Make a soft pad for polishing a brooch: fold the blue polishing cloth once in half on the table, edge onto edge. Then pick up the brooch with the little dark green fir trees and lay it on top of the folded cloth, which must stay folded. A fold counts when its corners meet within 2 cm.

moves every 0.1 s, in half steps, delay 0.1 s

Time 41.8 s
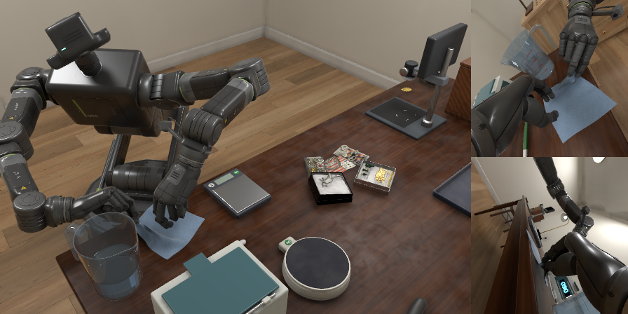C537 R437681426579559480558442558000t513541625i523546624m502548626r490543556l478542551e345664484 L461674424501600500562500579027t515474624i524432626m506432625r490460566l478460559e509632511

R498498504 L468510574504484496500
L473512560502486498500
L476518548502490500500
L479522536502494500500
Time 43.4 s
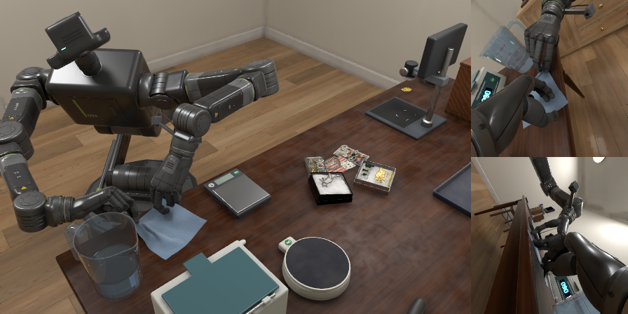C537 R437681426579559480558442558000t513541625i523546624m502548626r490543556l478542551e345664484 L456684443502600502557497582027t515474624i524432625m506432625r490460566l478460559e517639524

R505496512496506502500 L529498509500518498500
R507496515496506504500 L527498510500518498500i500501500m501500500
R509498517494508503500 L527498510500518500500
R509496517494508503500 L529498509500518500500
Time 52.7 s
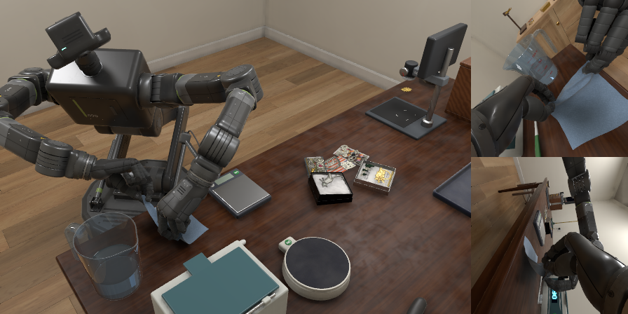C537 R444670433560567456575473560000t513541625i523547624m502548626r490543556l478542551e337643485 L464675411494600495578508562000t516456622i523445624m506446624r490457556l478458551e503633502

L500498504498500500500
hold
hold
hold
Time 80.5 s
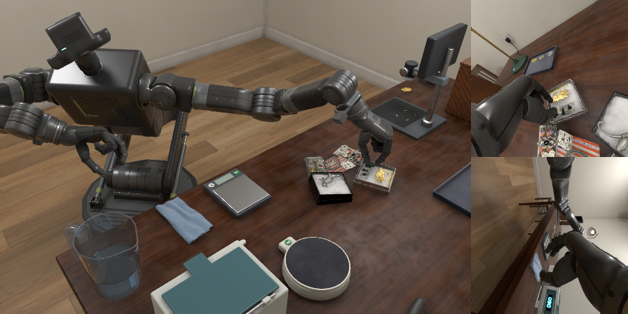C537 R420663455557568454569489571040t515519624i524574625m507574625r490540566l479539560e308641489 L590675470507600497407507536003t515467624i516440625m506456574r490460566l478461560e523668535

L494512498
L496512500
hold
hold
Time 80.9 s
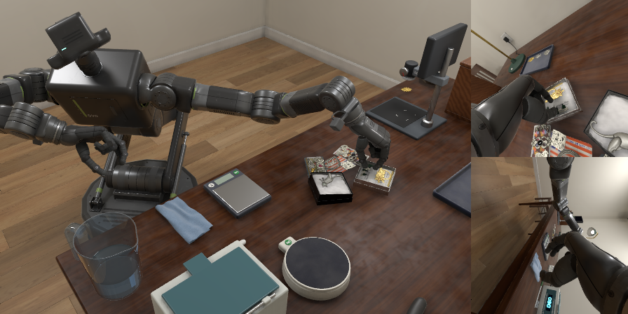C537 R420663455557568454569489571040t515519624i524574625m507574625r490540566l479539560e308641489 L589678469507600498407507536003t515467624i516440625m506456574r490460566l478461560e523670535

L498496504
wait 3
L498500502
L498502504500498500500e499500506
L498504504e501496506
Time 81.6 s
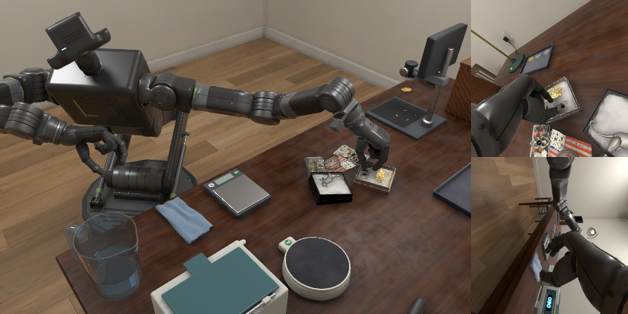C537 R420663455557568454569489571040t515519624i524574625m507574625r490540566l479539560e308641489 L589678469507600497407507536003t515467624i516440625m506456574r490460566l478461560e523671535

L498502504e500500504
L498502502
L498504502
L498496502
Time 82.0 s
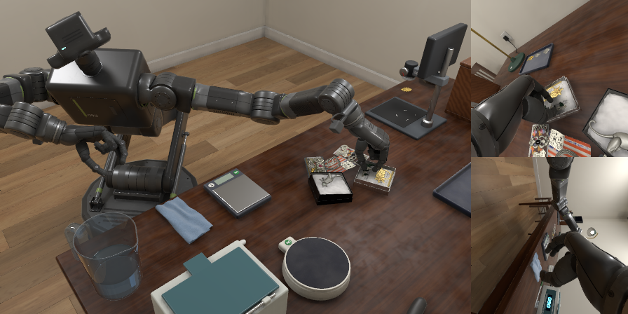C537 R420663455557568454569489571040t515519624i524574625m507574625r490540566l479539560e308641489 L589679469507600497407507536004t515467624i516440625m506456574r490460566l478461560e523671536

hold
hold
hold
hold
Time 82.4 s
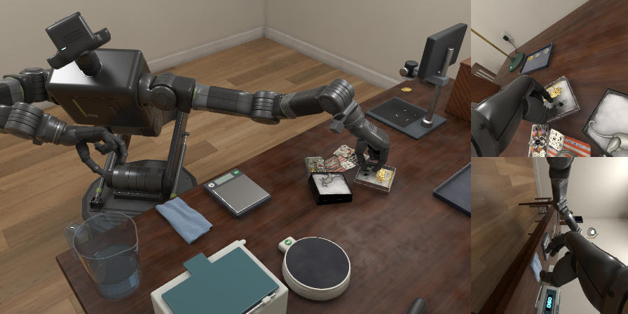C537 R420663455557568454569489571040t515519624i524574625m507574625r490540566l479539560e308641489 L589679469507600498407507536004t515467624i515439625m506456574r490460566l478461560e523671536

hold
L502498502
L506498501
L506496501
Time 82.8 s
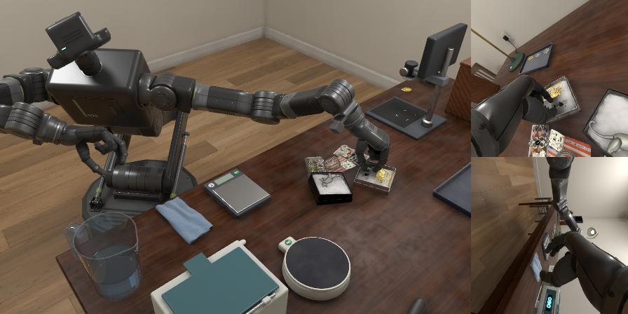C537 R420663455557568454569489572040t515519624i524574625m507574625r490540566l479539560e308641489 L590680469507600497407507536004t515467624i515439625m506456574r490460566l478461560e523671536

L506496499
L504494500
L500492502t501503500i500497500
L496488504
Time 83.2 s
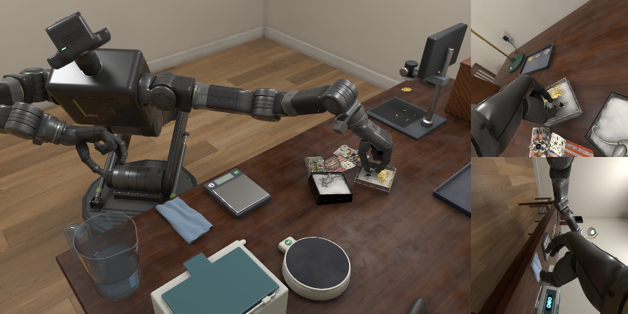C537 R420663455557568454569489571040t515519624i524574625m507574625r490540566l479539560e308641489 L591679468507600498407507536004t515467625i516440625m506456574r490460566l478461560e523668536

L492488505t500503500
L492490505
L492496505
L494502503
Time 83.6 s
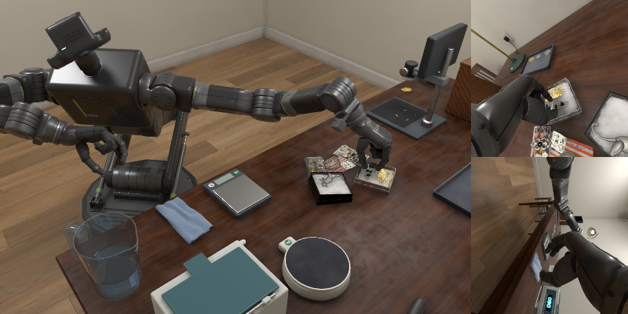C537 R420663455557568454569489571040t515519624i524574625m507574625r490540566l479539560e308641489 L590678469507600497407507536009t515470625i516437625m506456574r490460566l478461560e523668536

L496506504
L498506502
L498504502
hold
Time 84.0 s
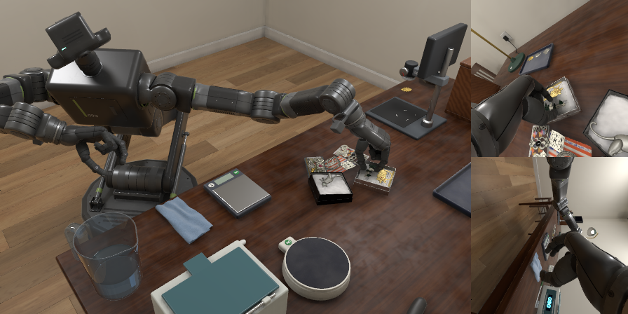C537 R420663455557568454569489571040t515519624i524574625m507574625r490540566l479539560e308641489 L590679469507600497407507536009t515470625i516437625m506456574r490460566l478461560e523670536

hold
hold
Lt500495500i500504500
Lt500494500
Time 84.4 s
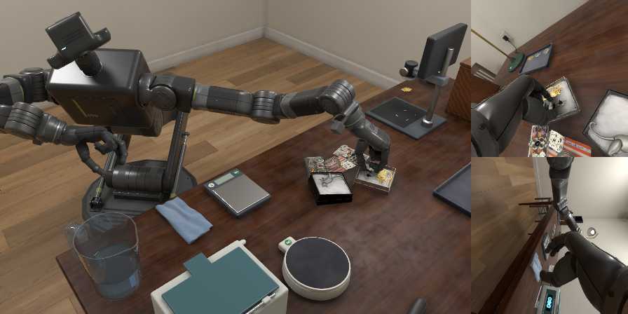C537 R420663455557568454569489571040t515519624i524574625m507574625r490540566l479539560e308641489 L590680469507600498407507536008t515470624i516437625m506456574r490460566l478461560e523670536

Li500505500
Lt500499499i500502499
Lt501495498i501506498m500500499r500500499l501500499
Lt501491497i502510497m500500497r500500497l501500497
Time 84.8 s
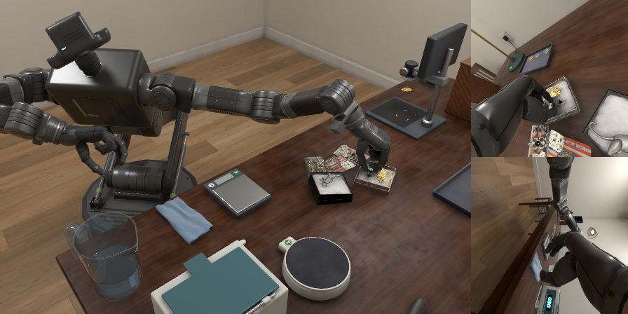C537 R420663455557568454569489571040t515519624i524574625m507574625r490540566l479539560e308641489 L590680469507600498407507536004t515467624i515440625m506457574r490460566l478461560e523670536

Lt501490497i502509497
Lt500491497i501509497m500500497r500500497
Lm500500497r500500497l500500498
Lt501491497m500500497l500500498
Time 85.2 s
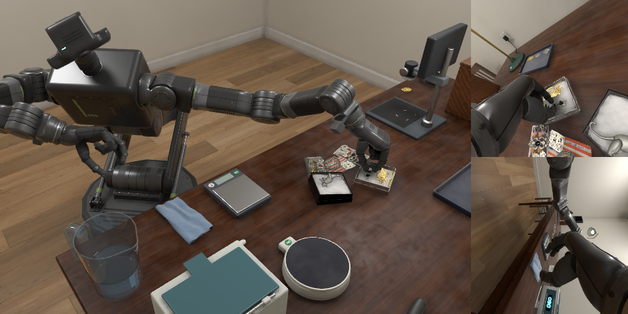C537 R420663455557568454569489571040t515519624i524574625m507574625r490540566l479539560e308641489 L590679469507600498407507536000t515464624i516442625m506456571r490460563l479460557e523670536

Lm500500497r500500497l501499498
Lm500500497r500500497l501499498
L500494504
L498488504m500500497r500499497l500500498
L498480504
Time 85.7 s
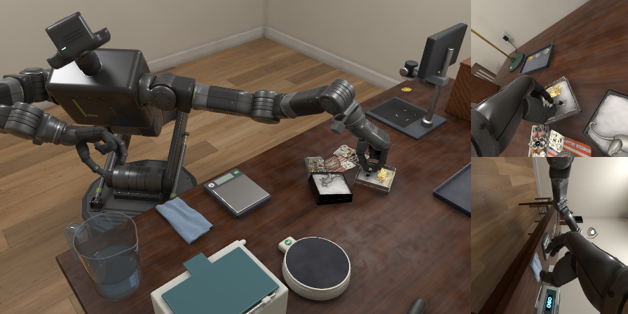C537 R420663455557568454569489571040t515519624i524574625m507574625r490540566l479539560e308641489 L590679469507600498407507536000t515464623i516442625m506456567r490460559l479459554e523670536

L498474502m500500497l500500498
L498468502
L498464502m500499498r499499499l500499499
L498472504
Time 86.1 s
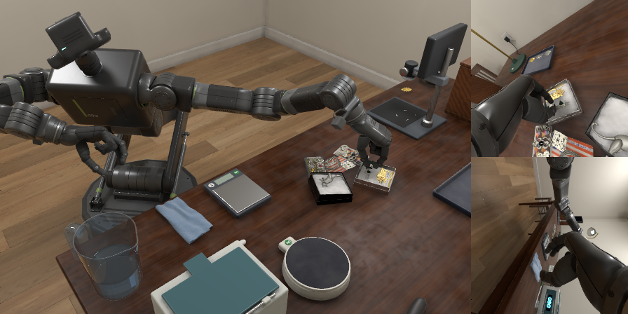C537 R420663455557568454569490572040t515519624i524574625m507574625r490540566l479539560e308641489 L590675469507600498407507536000t515464623i516442625m507456564r491459557l479459552e524667536

L498484504
Lr500498499l500499500
hold
hold
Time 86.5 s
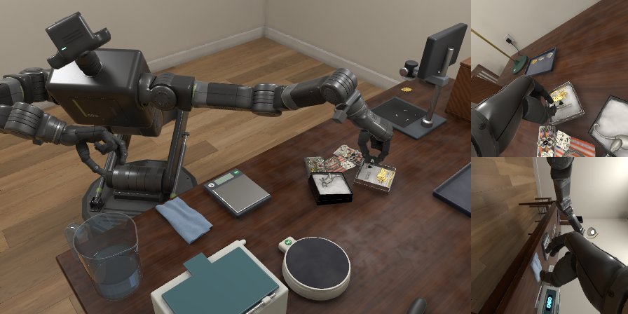C537 R420663455557568454569489571040t515519624i524574625m507574625r490540566l479539560e308641489 L590672469507600498407507536000t515464623i516442625m507455563r490457556l478458551e524664535

L474488496498512500500
L451478488498524500500
L431478482500532500500
L423482479500534500500
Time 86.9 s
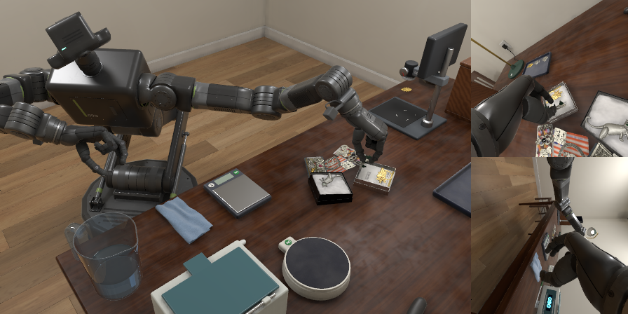C537 R420663455557568454569489571040t515519624i524574625m507574625r490540566l479539560e308641489 L584670467507600496411508545000t515464623i516442625m507455563r490457556l478458551e524666536

L416492477500536500500
L410494474500540500500
L406498474500540500500
L404498474500540502500
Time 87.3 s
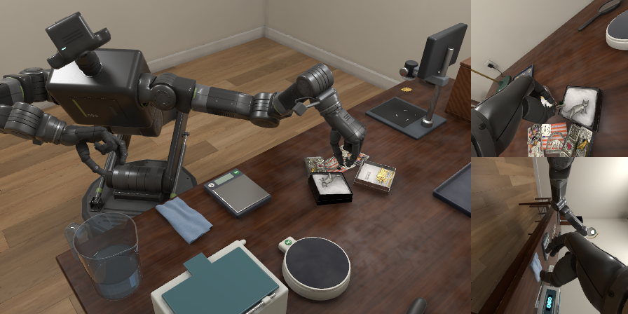C537 R420663455557568454569489571040t515519624i524574625m507574625r490540566l479539560e308641489 L567669462506600495426508566000t515464623i516442625m507455563r490457556l478458551e523673535

L404498474500542502500
L404498474500542502500
L404498472500542502500
L404500472500540502500e502494502
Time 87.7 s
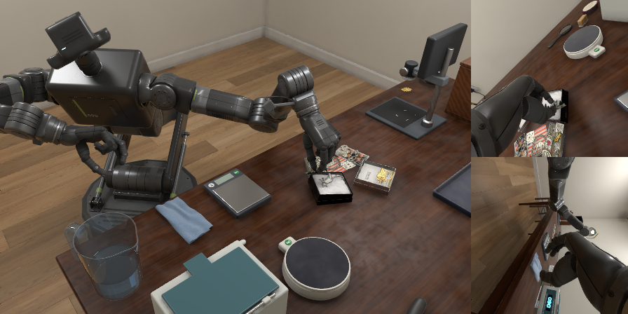C537 R420663455557568454569490571040t515519624i524574625m507574625r490540566l479539560e308641489 L548669456504600493447508584000t515464623i516442625m507455563r490457556l478458551e522677535

L406498472500540502500
L404498474500542502500
L406498472500542502500
L404498472500542502500
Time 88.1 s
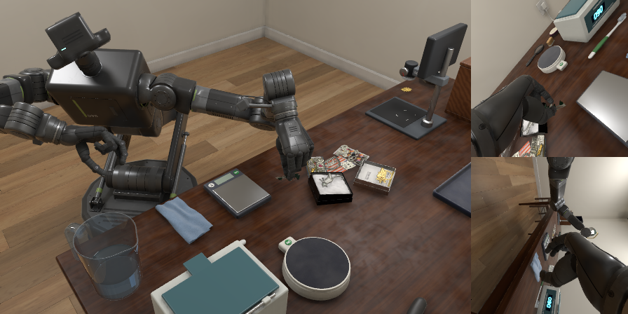C537 R420663455557568454569490571040t515519624i524574625m507574625r490540566l479539560e308641489 L529669451502600493473508596000t515464623i516442625m507455563r490457556l478458551e523676535

L404498472500540502500
L404498472500540502500
L404498472500540502500
L404498472498542502500
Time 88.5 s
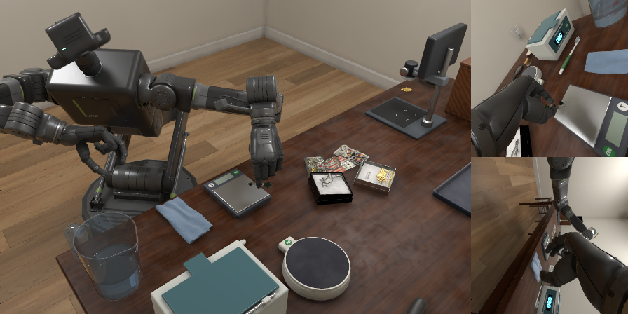C537 R420663455557568454569490571040t515519624i524574625m507574625r490540566l479539560e308641489 L510669445500600493501507600000t515464623i516442625m507455563r490457556l478458551e523669535

L406498472498542502500
L406498472498540502500
L406498472500540502500
L408498472500538502500
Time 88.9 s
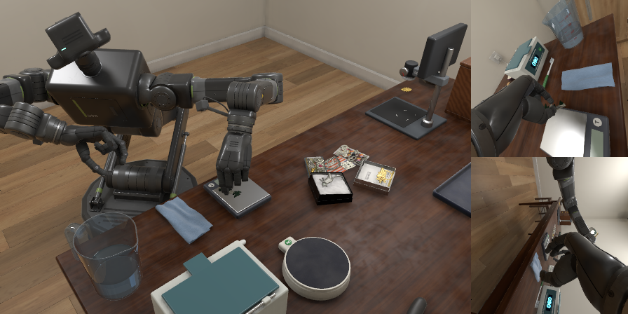C537 R420663455557568454569490571040t515519624i524574625m507574625r490540566l479539560e308641489 L491670439498600493529507596000t515464623i516442625m507455563r490457556l478458551e523653535

L412502472498536502500
L422508475498534502500
L435518480498528502500
L447524483498524502500
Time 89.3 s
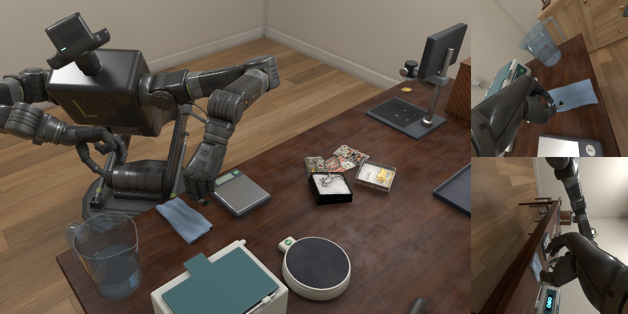C537 R420663455557568454569489571040t515519624i524574625m507574625r490540566l479539560e308641489 L474671434497600495552506585000t515464623i516442625m507455563r490457556l478458551e518637529

L455530488500518502500
L463532491500516502500
L478520496
L492508499
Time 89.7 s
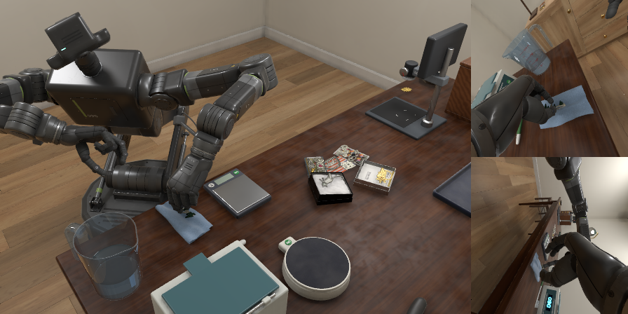C537 R420663455557568454569490571040t515519624i524574625m507574625r490540566l479539560e308641489 L466678432496600495562507578000t515464623i516442625m507455563r490457556l478458551e515635523

hold
hold
hold
L498498502
L498502502
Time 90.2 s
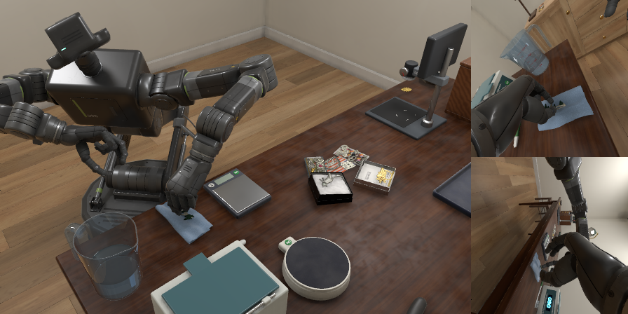C537 R420663455557568454569490572040t515519624i524574625m507574625r490540566l479539560e308641489 L465678431495600495562507578000t515464623i516442625m507455563r490457556l478458551e515635523

L500504502
L500506502500502500500
L500506502
L498506502
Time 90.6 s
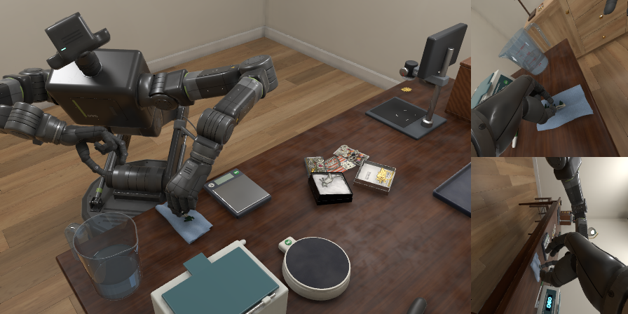C537 R420663455557568454569489571040t515519624i524574625m507574625r490540566l479539560e308641489 L465680431495600495563507577000t515464623i516442625m507455563r490457556l478458551e515635523

L498506502
L498506502
L500508502
L500508502
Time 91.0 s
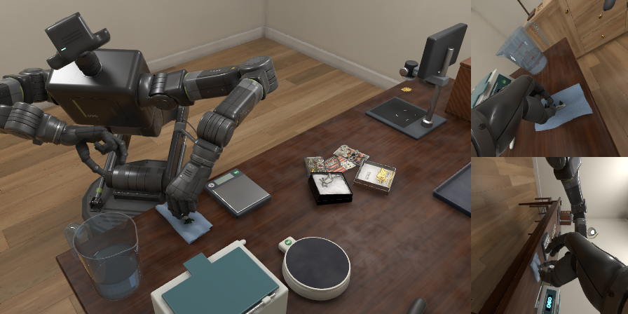C537 R420663455557568454569489571040t515519624i524574625m507574625r490540566l479539560e308641489 L465682431495600495563507577000t515464623i516442625m507455563r490457556l478458551e516636523

L500506502
L500506502
L500504504
hold
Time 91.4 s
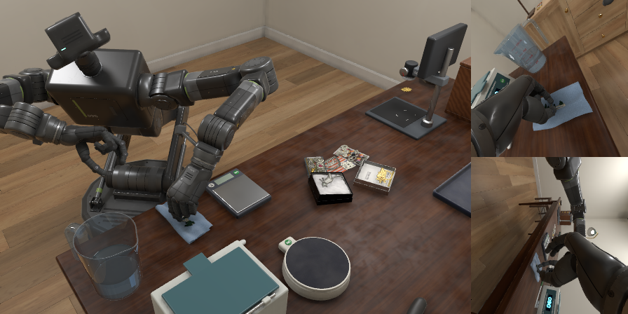C537 R420663455557568454569489571040t515519624i524574625m507574625r490540566l479539560e308641489 L466683431495600495563507577000t515464623i516442625m507455563r490457556l478458551e516637522

L498498502
hold
L498496502
hold
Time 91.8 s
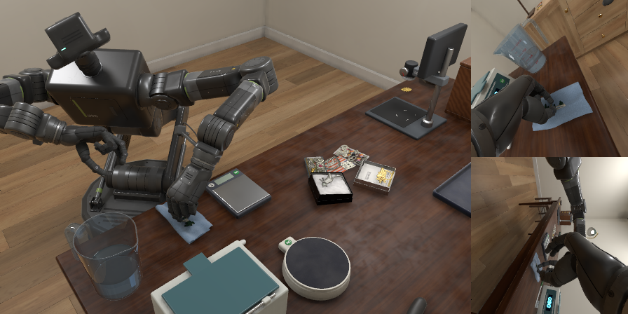C537 R420663455557568454569489571040t515519624i524574625m507574625r490540566l479539560e308641489 L465683431495600495563507577000t515464623i516442625m507455563r490457556l478458551e516637522

hold
hold
L500496504t501492498i501508497m500500501r500500501
Lt501497499i501503499m500501504r500502504l500501501
L500494502t501504500i500496500m500503506r500504505l501501504
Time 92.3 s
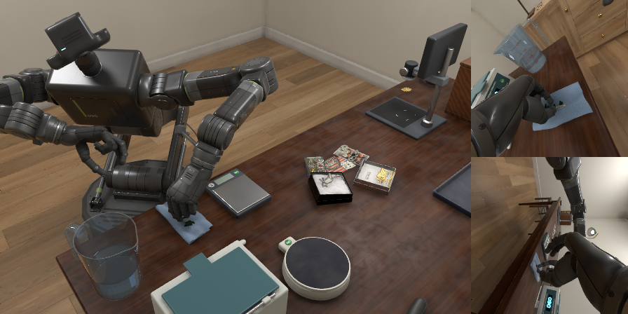C537 R420663455557568454569489572040t515519624i524574625m507574625r490540566l479539560e308641489 L466683431495600495563507577000t515464624i516442625m507455563r490457556l478458551e516637523

L498494502t500507501i499493501m500501509r500502508l501502505
L498490502t500508501r500501506l500501503
L498486504t500505501m500499505r500500504l500501502
L500470504r500500502l500500502
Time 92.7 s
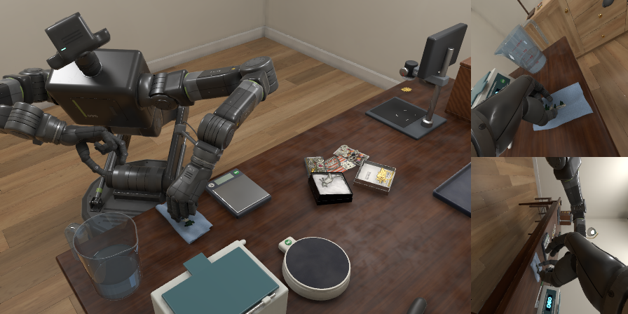C537 R420663455557568454569489571040t515519624i524574625m507574625r490540566l479539560e308641489 L466682431495600495563507577009t515470624i515436626m507457572r490460564l478460556e516637523

L500454504t500501500i500499500
L505442512t500507500i500493500l500500502
L510438523t500512500i500488500
L517438534t500516500i500485500
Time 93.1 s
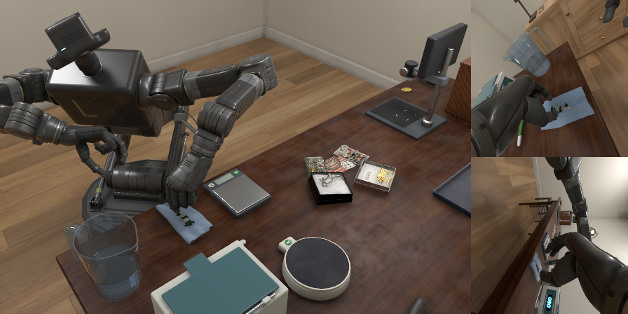C537 R420663455557568454569489571040t515519624i524574625m507574625r490540566l479539560e308641489 L466674433495600495563507577016t515475625i515432626m507456574r490460566l478460558e515635523

L523438540t500511500l500501501
L528436549
L530436553500500498500
L531436555l501500501
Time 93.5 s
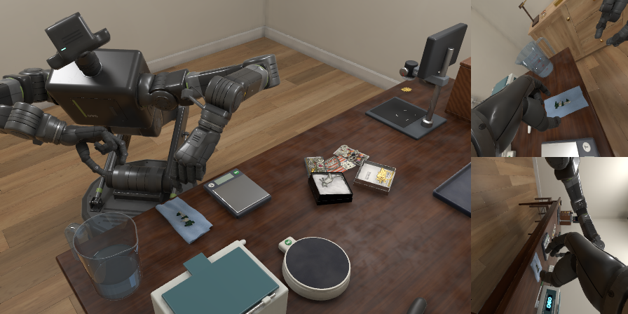C537 R420663455557568454569489572040t515519624i524574625m507574625r490540566l479539560e308641489 L472662441495600494563508577035t515488625i515419626m507456574r490460566l478461559e518637529

L530438553
L519460534
L507482515
hold
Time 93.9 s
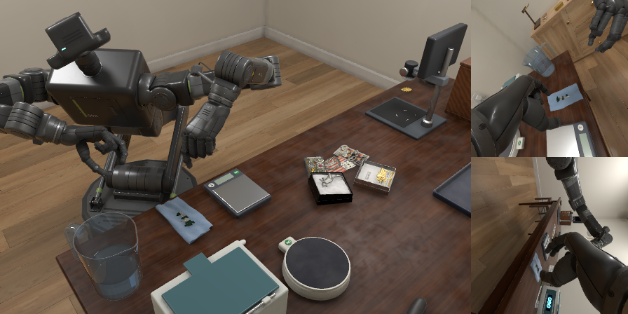C537 R420663455557568454569490572040t515519624i524574625m507574625r490540566l479539560e308641489 L477652449495600494563508577036t515488625i515419626m507456574r490460566l479461560e520640534

hold
hold
hold
hold
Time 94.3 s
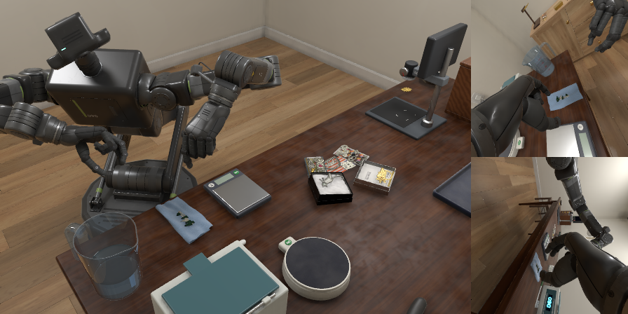C537 R420663455557568454569489571040t515519624i524574625m507574625r490540566l479539560e308641489 L477652449496600494563507577036t515488625i515419626m507456574r490460566l479461560e520639534

hold
hold
hold
hold
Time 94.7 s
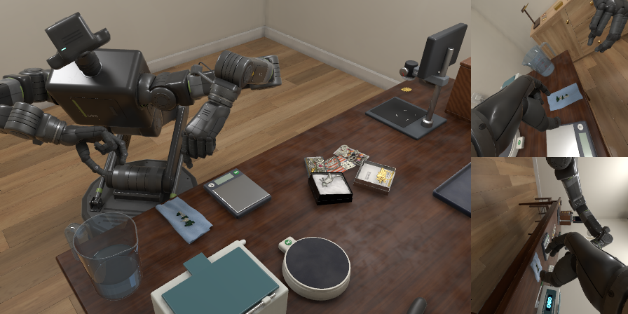C537 R420663455557568454569489571040t515519624i524574625m507574625r490540566l479539560e308641489 L477652449496600495563507577036t515488625i515419626m507456574r490460566l479461560e520639534

hold
hold
hold
hold
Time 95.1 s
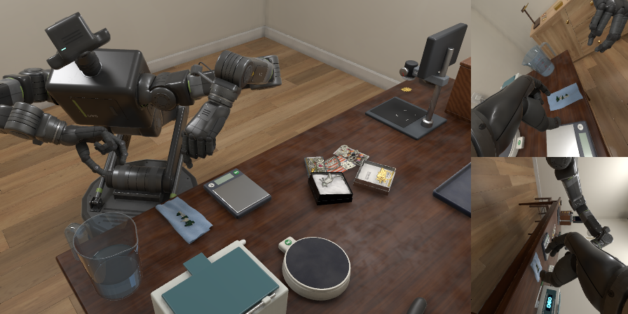C537 R420663455557568454569489571040t515519624i524574625m507574625r490540566l479539560e308641489 L477652449496600495563507577036t515488625i515419626m507456574r490460566l479461560e520639534

done
